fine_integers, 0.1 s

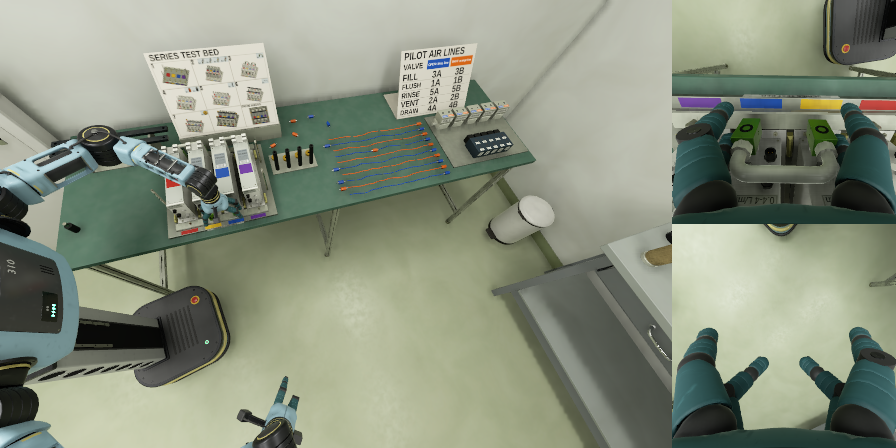R 489 -494 168, -6 6 -100, 74 68 0, 112, tips 19 -74 128, 19 73 128, -19 25 130, -19 -25 130. L 516 169 67, 0 0 -100, -99 15 1, 109, tips 19 66 131, 19 -60 132, -19 -62 129, -19 62 129. Base. Camera 624 -381 966, 27 34 -90, 89 -45 9
48910,-49374,16808,-12304,-27981,-516,11170,1903,-7386,12798,1857,7328,12784,-1857,2526,13019,-1857,-2549,13049,51554,16873,6712,20410,-23846,-66,10928,1868,6587,13116,1857,-5961,13196,-1857,-6202,12928,-1857,6218,12902,0,0,0

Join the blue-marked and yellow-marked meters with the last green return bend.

48889,-49378,16819,-12304,-27979,-519,11170,1903,-7386,12798,1857,7328,12784,-1857,2526,13019,-1857,-2549,13049,51598,16868,5504,20417,-23862,-37,10900,1867,6584,13119,1857,-5917,13204,-1857,-5066,13169,-1857,5076,13143,-24,7,0
